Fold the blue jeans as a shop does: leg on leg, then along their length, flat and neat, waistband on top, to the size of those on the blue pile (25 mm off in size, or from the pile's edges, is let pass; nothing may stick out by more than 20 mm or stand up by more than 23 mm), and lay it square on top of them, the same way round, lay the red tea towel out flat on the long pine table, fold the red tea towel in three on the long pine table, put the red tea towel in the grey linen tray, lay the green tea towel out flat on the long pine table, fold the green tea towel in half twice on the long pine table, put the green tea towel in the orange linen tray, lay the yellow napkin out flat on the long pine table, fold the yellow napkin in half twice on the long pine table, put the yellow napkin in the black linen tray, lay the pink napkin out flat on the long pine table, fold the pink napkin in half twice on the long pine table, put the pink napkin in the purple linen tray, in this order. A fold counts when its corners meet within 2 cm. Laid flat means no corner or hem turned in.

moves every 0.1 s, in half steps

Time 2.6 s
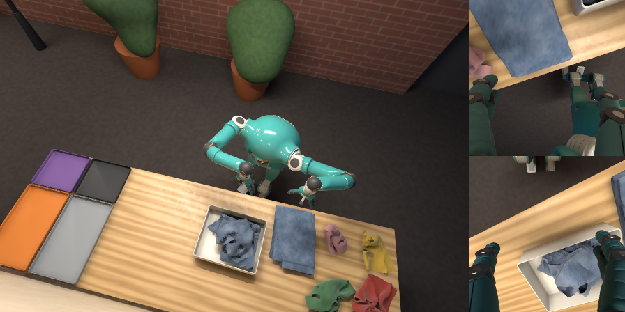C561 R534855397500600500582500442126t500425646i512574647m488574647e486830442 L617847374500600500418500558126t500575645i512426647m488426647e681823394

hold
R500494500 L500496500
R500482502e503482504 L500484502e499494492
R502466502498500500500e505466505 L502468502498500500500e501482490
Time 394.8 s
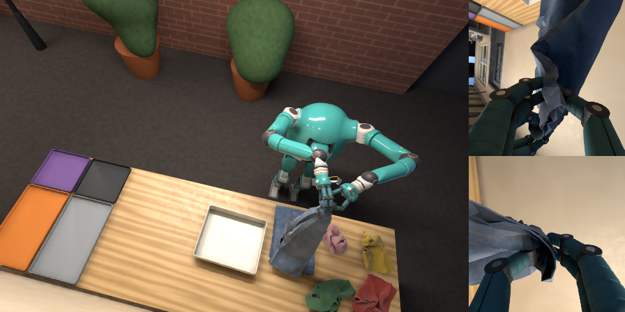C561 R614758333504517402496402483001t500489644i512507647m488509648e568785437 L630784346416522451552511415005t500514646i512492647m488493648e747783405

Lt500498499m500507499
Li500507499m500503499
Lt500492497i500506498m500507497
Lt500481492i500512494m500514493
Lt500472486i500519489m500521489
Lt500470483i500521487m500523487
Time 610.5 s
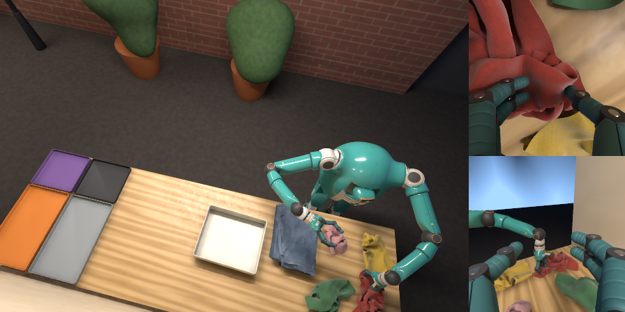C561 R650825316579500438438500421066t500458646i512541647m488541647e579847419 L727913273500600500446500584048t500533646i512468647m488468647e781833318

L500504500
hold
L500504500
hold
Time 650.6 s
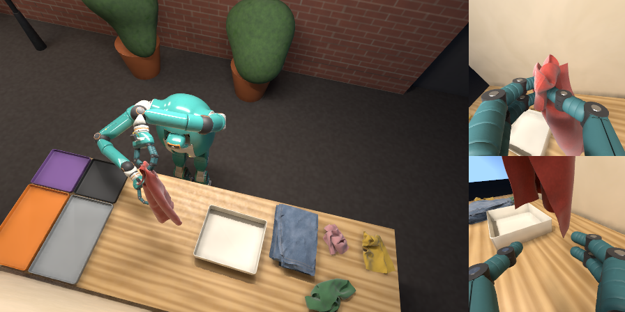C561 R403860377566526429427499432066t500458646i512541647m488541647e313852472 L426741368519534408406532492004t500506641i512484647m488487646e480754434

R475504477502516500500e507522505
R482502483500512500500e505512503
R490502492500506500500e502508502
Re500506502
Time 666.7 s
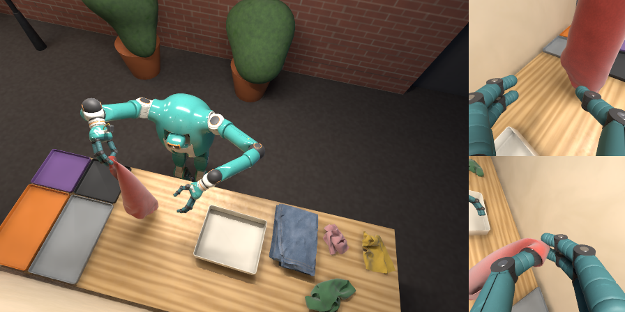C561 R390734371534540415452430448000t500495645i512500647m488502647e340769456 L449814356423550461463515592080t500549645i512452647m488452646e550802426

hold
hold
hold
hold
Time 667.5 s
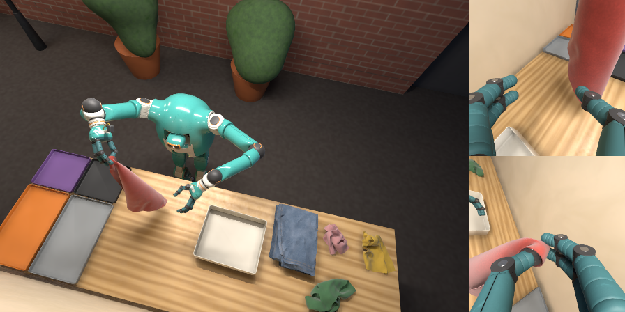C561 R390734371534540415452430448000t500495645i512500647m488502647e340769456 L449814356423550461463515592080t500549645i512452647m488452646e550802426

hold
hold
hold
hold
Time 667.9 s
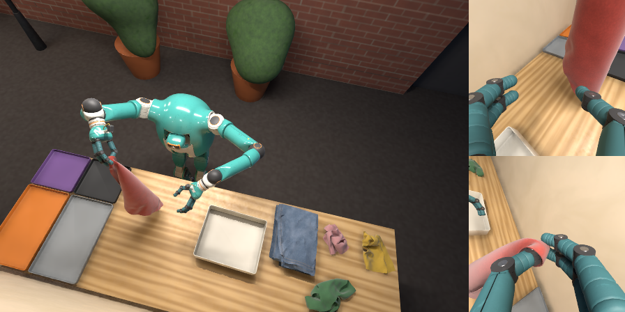C561 R390734371534540415452430448000t500495645i512500647m488502647e340769456 L449814356423550461463515592080t500549645i512452647m488452646e550802426

hold
hold
hold
hold
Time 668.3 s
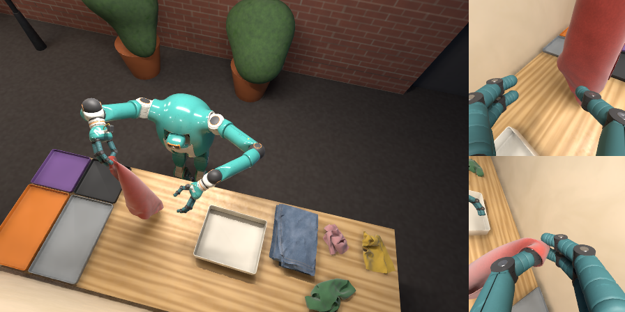C561 R390734371534540415452430448000t500495645i512500647m488502647e340769456 L449814356423550461463515592080t500549645i512452647m488452646e550802426

hold
hold
hold
hold
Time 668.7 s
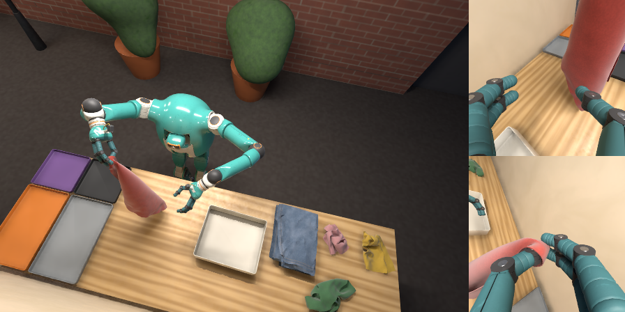C561 R390734371534540415452430448000t500495645i512500647m488502647e340769456 L449814356423550461463515592080t500549645i512452647m488452646e550802426

hold
hold
hold
hold
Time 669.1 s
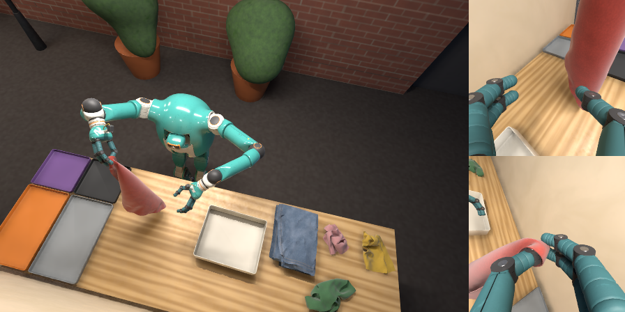C561 R390734371534540415452430448000t500495645i512500647m488502647e340769456 L449814356423550461463515592080t500549645i512452647m488452646e550802426

hold
hold
hold
hold
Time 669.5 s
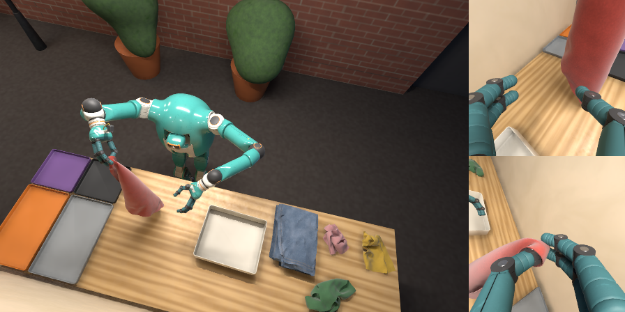C561 R390734371534540415452430448000t500495645i512500647m488502647e340769456 L449814356423550461463515592080t500549645i512452647m488452646e550802426

hold
hold
hold
hold
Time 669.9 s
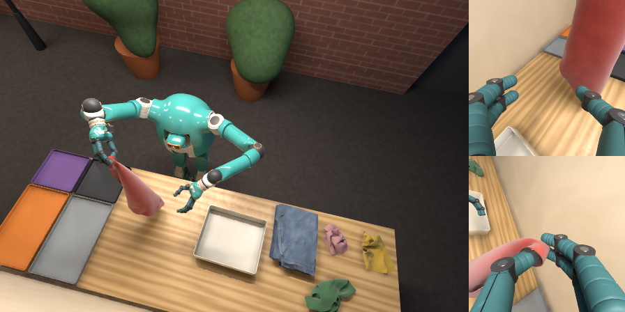C561 R390734371534540415452430448000t500495645i512500647m488502647e340769456 L449814356423550461463515592080t500549645i512452647m488452646e550802426

hold
hold
hold
hold
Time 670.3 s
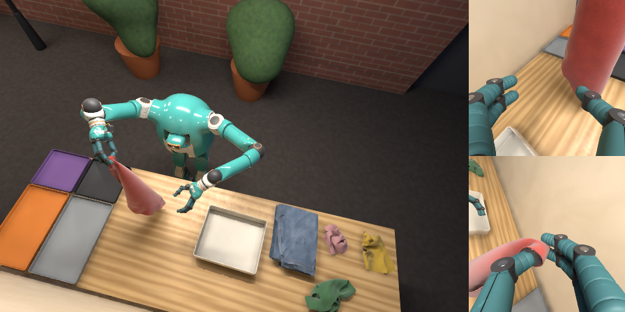C561 R390734371534540415452430448000t500495645i512500647m488502647e340769456 L449814356423550461463515592080t500549645i512452647m488452646e550802426

hold
hold
hold
hold
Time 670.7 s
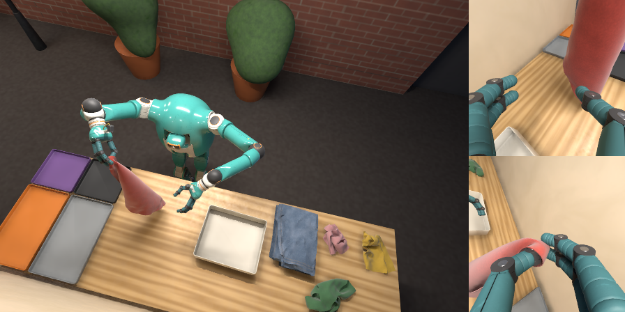C561 R390734371534540415452430448000t500495645i512500647m488502647e340769456 L449814356423550461463515592080t500549645i512452647m488452646e550802426

hold
hold
hold
hold
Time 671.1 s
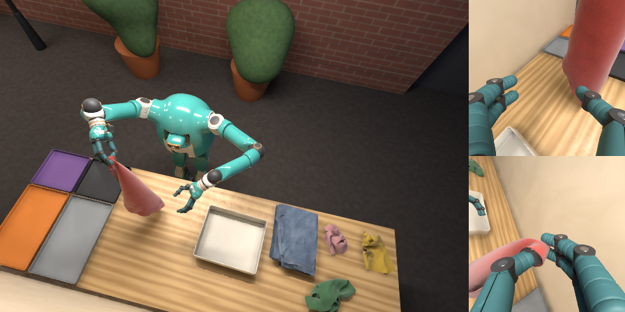C561 R390734371534540415452430448000t500495645i512500647m488502647e340769456 L449814356423550461463515592080t500549645i512452647m488452646e550802426

hold
hold
hold
hold
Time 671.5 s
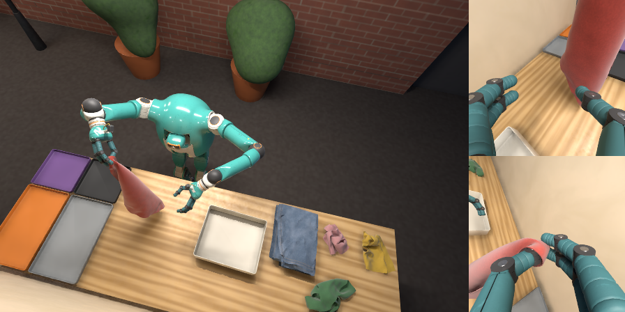C561 R390734371534540415452430448000t500495645i512500647m488502647e340769456 L449814356423550461463515592080t500549645i512452647m488452646e550802426

hold
hold
hold
hold
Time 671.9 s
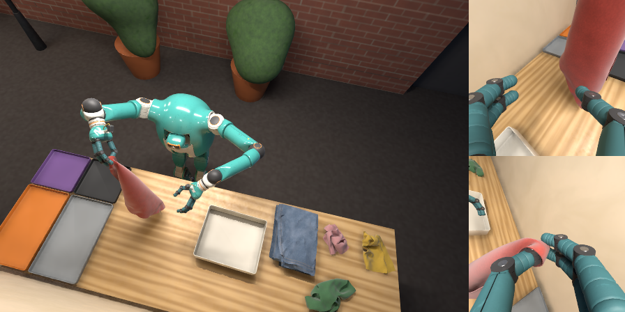C561 R390734371534540415452430448000t500495645i512500647m488502647e340769456 L449814356423550461463515592080t500549645i512452647m488452646e550802426

hold
hold
hold
hold
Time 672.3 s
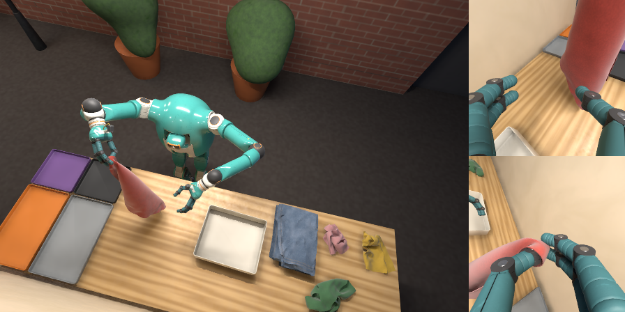C561 R390734371534540415452430448000t500495645i512500647m488502647e340769456 L449814356423550461463515592080t500549645i512452647m488452646e550802426

hold
hold
hold
hold
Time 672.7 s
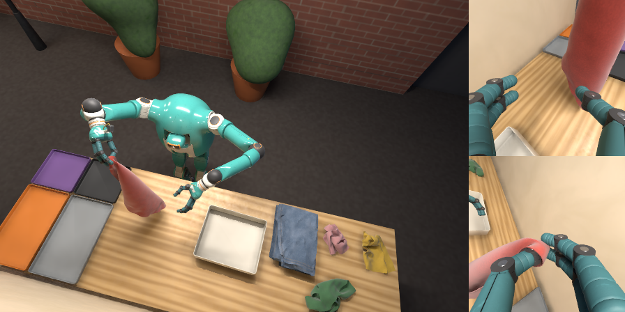C561 R390734371534540415452430448000t500495645i512500647m488502647e340769456 L449814356423550461463515592080t500549645i512452647m488452646e550802426

hold
hold
hold
hold
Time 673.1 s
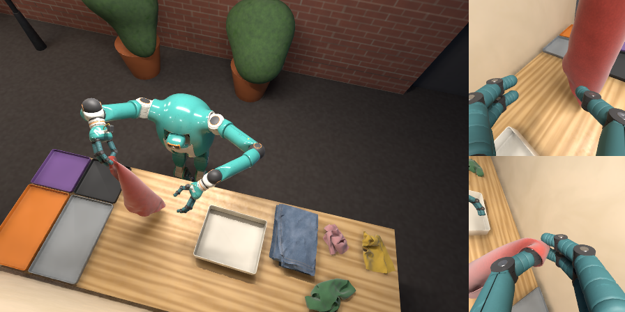C561 R390734371534540415452430448000t500495645i512500647m488502647e340769456 L449814356423550461463515592080t500549645i512452647m488452646e550802426

hold
hold
hold
hold
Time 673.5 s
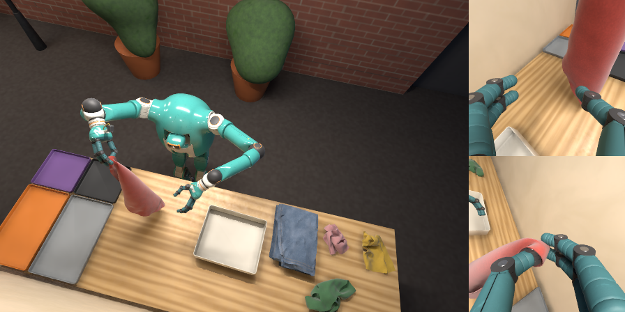C561 R390734371534540415452430448000t500495645i512500647m488502647e340769456 L449814356423550461463515592080t500549645i512452647m488452646e550802426

hold
hold
hold
hold
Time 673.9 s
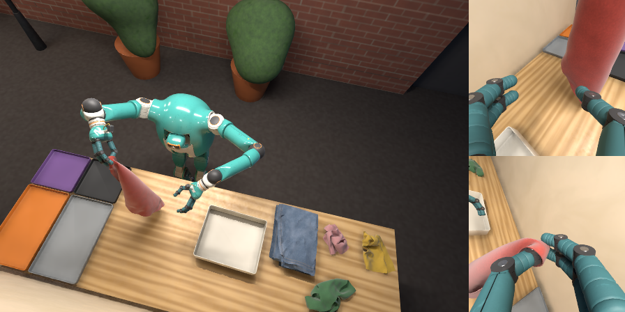C561 R390734371534540415452430448000t500495645i512500647m488502647e340769456 L449814356423550461463515592080t500549645i512452647m488452646e550802426

hold
hold
hold
hold
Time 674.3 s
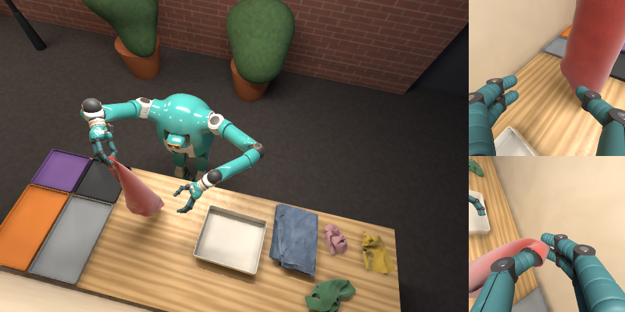C561 R390734371534540415452430448000t500495645i512500647m488502647e340769456 L449814356423550461463515592080t500549645i512452647m488452646e550802426

hold
hold
hold
hold
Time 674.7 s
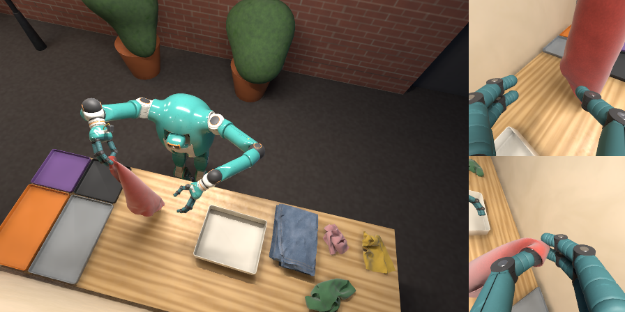C561 R390734371534540415452430448000t500495645i512500647m488502647e340769456 L449814356423550461463515592080t500549645i512452647m488452646e550802426

R502506502504500499500 Lt500494500i500506500m500507500
R505514505510502498500 L500502500t500488500i500512500m500513500
R512524508518504496500 L500504502500502502500i500512500
R517534511523506495500 L503506503501502504500t500496500i500505500m500505500
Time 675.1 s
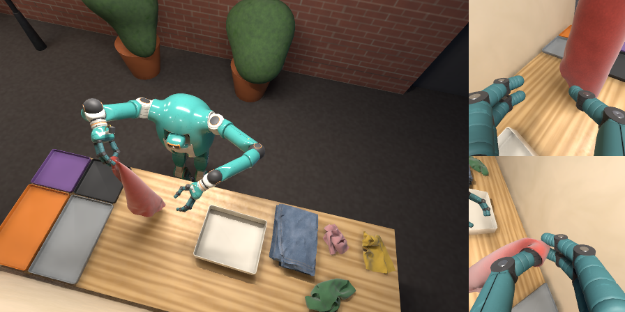C561 R391738372533548418449436442000t500495645i512501647m488502647e342769455 L449815356422549461464515592058t500538646i512462647m488463646e550803426

R521542514527506494500 L505508503501502504500
R522546516531508491500 L503508505501504504500t500494499i500504499m500504500
R519542514535508490500 L503510505501504504500t500497500i500503500m500502500
R517538511535510490500 L503512505501502504500t500493499i500506499m500505499
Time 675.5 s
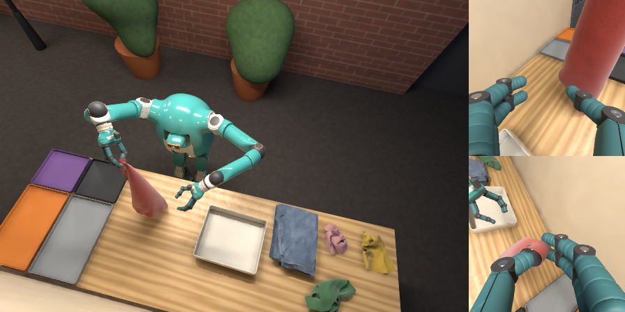C561 R396748375532564430442455432000t500495645i512501647m488501647e345768454 L450817357420547463465513593053t500535645i512465646m488466646e552805427

R514532509530512489500m500479488 L505512505501502504500t500500501i500501500m500500501
R512526508526516486500 L506512507501504504500t500501500
R508522507521520483500 L504512507501504504500m500499501
R508520507519524482500 L501510506501504504500
